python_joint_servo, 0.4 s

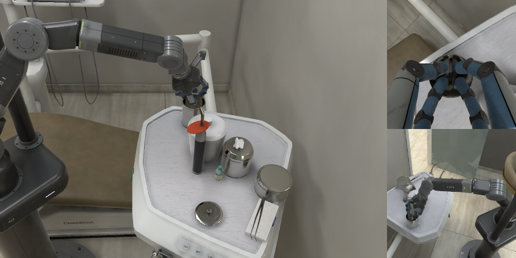R joints 91 -37 139 76 -133 -55 -96, 280 619 130, 1 49 -87, 69 -63 -34, 21, tips 0 -18 147, 18 0 147, 0 18 146, -18 0 147. Camera 887 -150 909, -44 57 -69, 75 66 5
arm.servo_j([1.587, -0.642, 2.429, 1.331, -2.325, -0.957, -1.670])
arm.gripper.move(0.021)
arm.move_thumb(0.000, -0.018, 0.147)
arm.move_index(0.018, 0.000, 0.147)
arm.move_middle(0.000, 0.018, 0.146)
arm.move_ring(-0.018, 0.000, 0.147)

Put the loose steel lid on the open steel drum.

arm.servo_j([1.416, -0.339, 2.256, 1.695, -2.530, -0.894, -1.375])
arm.move_middle(0.000, 0.019, 0.147)
